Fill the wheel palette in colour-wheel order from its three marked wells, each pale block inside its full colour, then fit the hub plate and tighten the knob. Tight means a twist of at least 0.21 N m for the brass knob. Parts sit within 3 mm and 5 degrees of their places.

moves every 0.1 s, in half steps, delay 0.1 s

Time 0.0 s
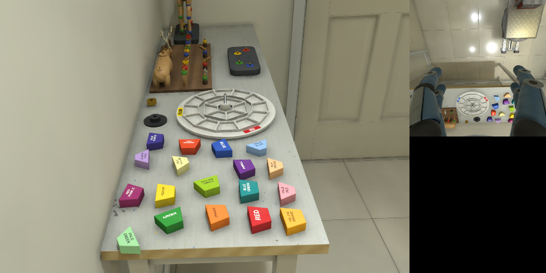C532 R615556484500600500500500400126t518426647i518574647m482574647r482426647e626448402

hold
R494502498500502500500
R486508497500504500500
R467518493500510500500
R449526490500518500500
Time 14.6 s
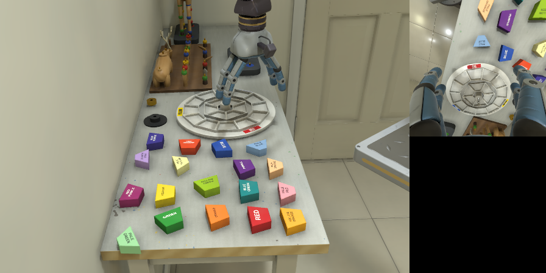C532 R523604465500600500409500459126t518426647i518574647m482574647r482426647e558459436

R498500498
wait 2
R498502498t500502500i500498500m500498500r500502500
R494506495t500506500i500494500m500494500r500506500
R489512491500502500500t500509500i500491500m500491500r500509500
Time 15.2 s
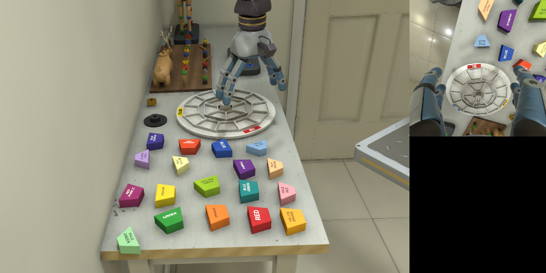C532 R522604465500600500409500459126t518428647i518572647m482572647r482428647e558459436

R485516489500504500500t500510500i500490500m500490500r500510500
R481522486500504500500t500509500i500490500m500490500r500510500
R476524482500504500500t500507500i500490500m500490500r500510500
R476526480500504500500t500506500i500490500m500489500r500511500
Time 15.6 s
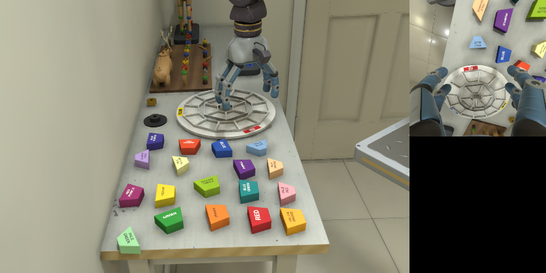C532 R519608462500600500408500461103t518440647i518560647m482560647r482440647e553462435

R478524482500506500500t500505500i500489500m500489500r500511500
R478524480t500506500i500489500m500489500r500511500
R476526480500504502500t500507500i500489500m500489500r500511500
R474526480500504502500t500508500i500489500m500489500r500511500
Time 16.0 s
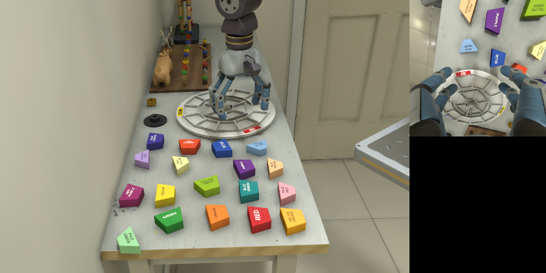C532 R514613458501600500407501464083t518447647i518546647m482546647r482454647e548466434

R476526478500506500500t500508500i500490500m500490500r500510500
R476526480t500509500i500495500m500495500r500505500
R478526480500504500500t500509500i500496500m500497500r500503500
R478526482500504500500t500504500
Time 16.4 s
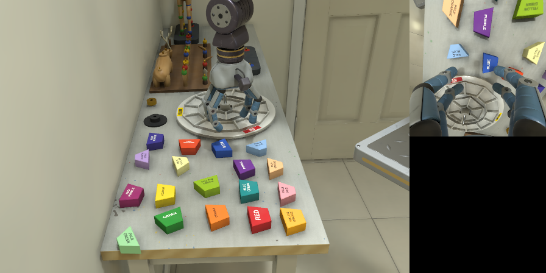C532 R509619454500600500406500467062t518458647i518537647m482536647r482464647e542471433

R480524482500504500500t500504500
R481522484500504502500t500503499i500496499m500495499r500505499
R483516485500504502500t500509498i500488497m500487497r500513497
R487512489t500502500i500501500m500501500r500499500
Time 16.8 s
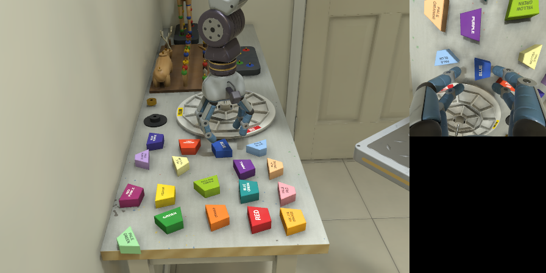C532 R505624450500600500405500470053t518464646i518533646m482533647r482467647e538475431

R492508495500502500500m500504501r500496501
R496504498
hold
hold
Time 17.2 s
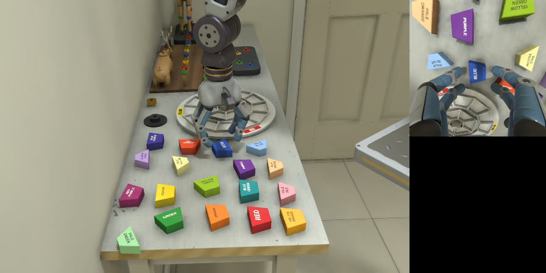C532 R503625449500600500404500471053t518465647i518535647m482534647r482466647e537476431

R500502500
R500506500
R500514500
R500520500
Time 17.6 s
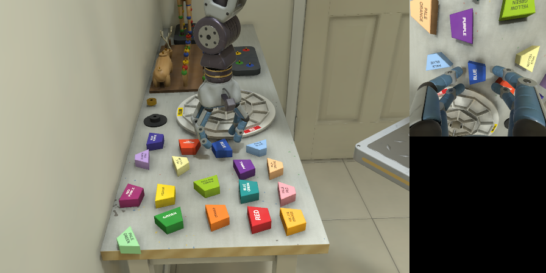C532 R503627449500600500404500471054t518465647i518535647m482534647r482466647e536477431

R500526498
R498528498
R498526498
R500522500
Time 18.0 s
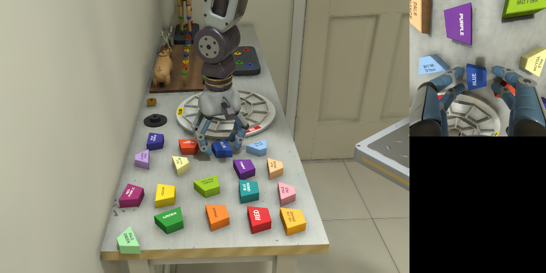C532 R503632448500600500404500471054t518465647i518535647m482534647r482466647e534481432

R500514500
R500510502
hold
R502502500
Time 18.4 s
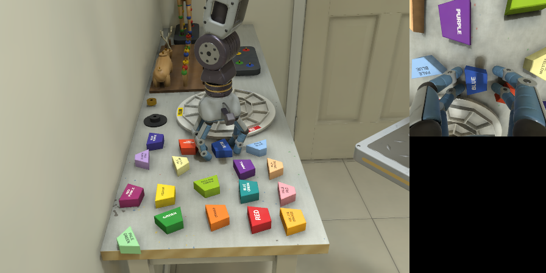C532 R503634449500600500404500471054t518465647i518535647m482534647r482466647e533483433

hold
R500502500m500501500
Rt500502500i500498500m500498500r500502500
Rt500505500i500495500m500494500r500506500
Rt500509500i500491500m500491500r500509500
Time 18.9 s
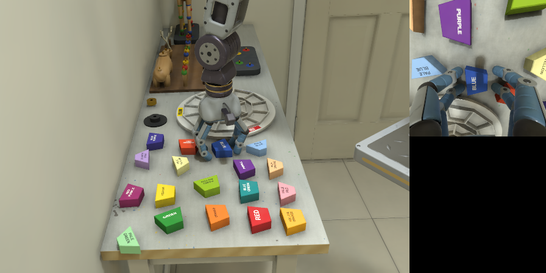C532 R503634449500600500404500471050t518467647i518534647m482533647r482467647e533483433

Rt500511500i500489500m500489500r500511500
Rt500505500i500495500m500494500r500506500
Rt500504500i500494500m500495500r500505500
Rt500504498i500495498m500494498r500506498
Rt500508497i500488496m500488496r500512496
Rt500512496i500483494m500482494r500518494
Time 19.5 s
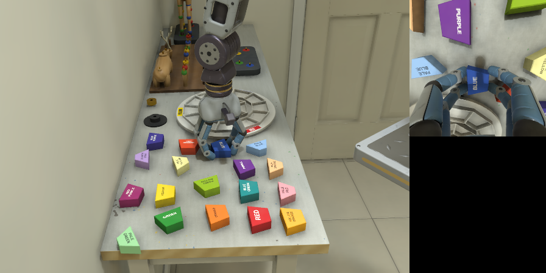C532 R503634449500600500404500471034t518476647i518526647m482525647r482475647e533483433

Ri500483495
hold
Rt500508498i500489497m500488497r500512497
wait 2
R500492500
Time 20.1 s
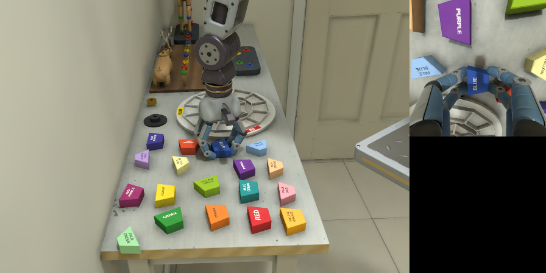C532 R503634449500600500404500471033t518476646i518525646m482524646r482475646e533483433

R500482500
R500466500
R500452500
R500438506500498500500i500488497m500487496r500513496
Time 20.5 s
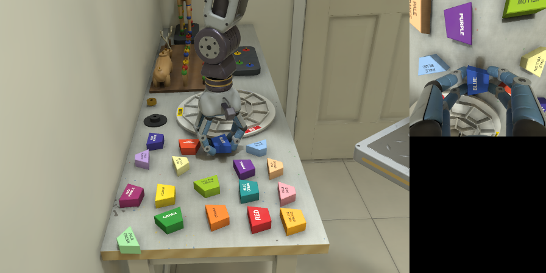C532 R503628449500600500404500471032t518476646i518525646m482524646r482475646e536478432

R503436514500496500500t500510497i500486496m500485495r500515495
R509444535500490500500t500511497i500485496m500484495r500517495
R513456557500482498500t500511496i500484495m500483494
R519474581500474498500
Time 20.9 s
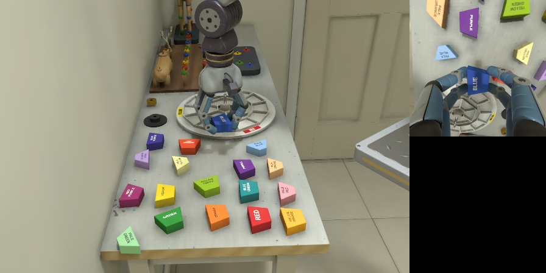C532 R505616455500600500407500464032t518477646i518525646m482524646r482475646e543470433

R522488595500468500500
R527498604500466500500m500483495r500518495
R529500606500466500500
R529500608500466500500
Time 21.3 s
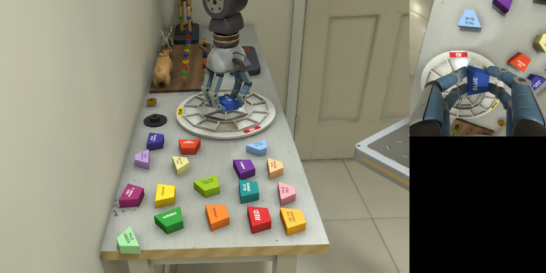C532 R510615476500600500418500443032t518477646i518525646m482524646r482475646e549472444

R525500610502466500500
R525500608502466500500
R529500606502466498500
R529500604502466500500
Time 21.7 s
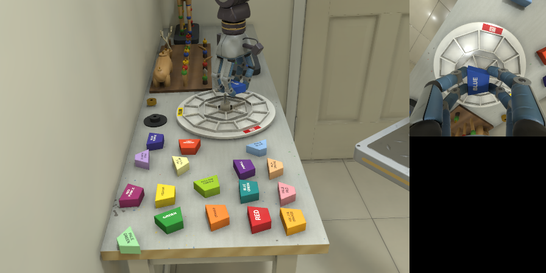C532 R516615499500600500434500425032t518477646i518525646m482524646r482475646e555478456

R524502600502468500500
R519510585500472500500
R515520563500478500500
R509534537502488500500
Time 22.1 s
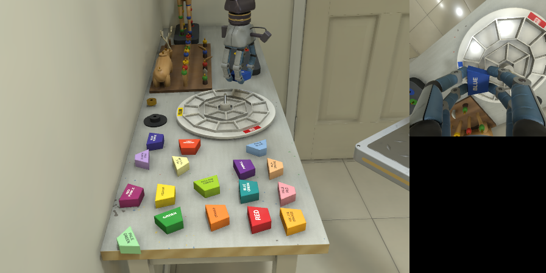C532 R520617516500600500451500413032t518477646i518525646m482524646r482475646e558485465

R503542518502494500500
R498544506
R500540502
R500528498
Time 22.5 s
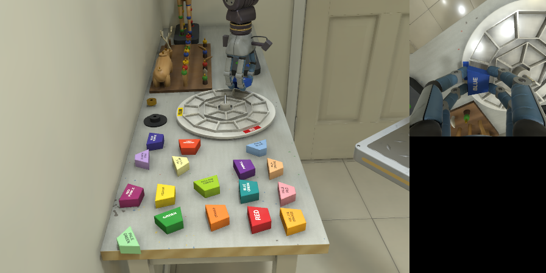C532 R520626519500600500453500412032t518477646i518525646m482524646r482475646e557492468

R500518498
hold
R500502500
hold
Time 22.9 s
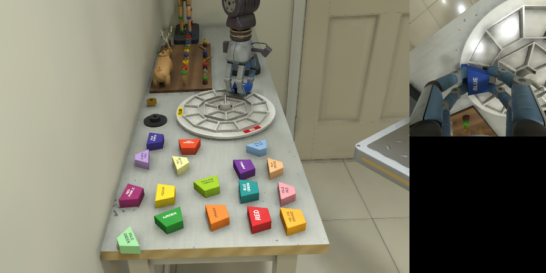C532 R520628519500600501453501412032t518477646i518525646m482524646r482475646e557493469

hold
R500502500
R502504498500498500500
R502508498500496500500
R502508498500494500500
R502510498
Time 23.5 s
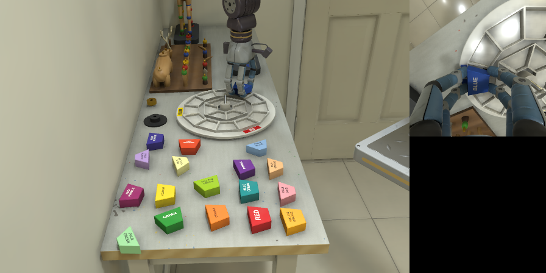C532 R521629518500600501455501411032t518477646i518525646m482524646r482475646e556494469

R502512498
R502514498
R502516500
hold
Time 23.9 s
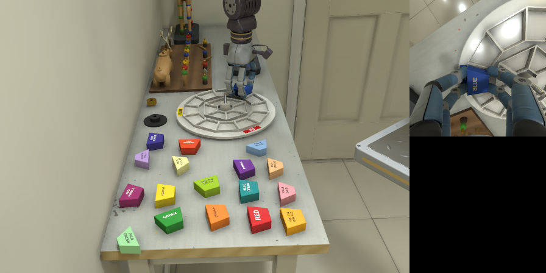C532 R521630518499600500456500410031t518477646i518524645m482523646r482475647e556494469

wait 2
R502510500
R502506500
R502504498
R500504498
